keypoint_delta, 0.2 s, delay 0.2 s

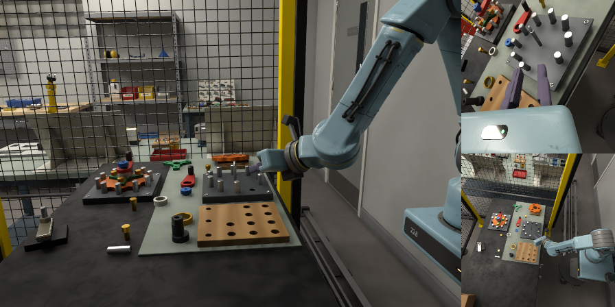R 70 243 735, -66 44 61, 73 22 64, 25. Base. Camera 318, -1 27 96, 100 3 0

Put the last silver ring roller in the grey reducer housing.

R472478464515514508522529490
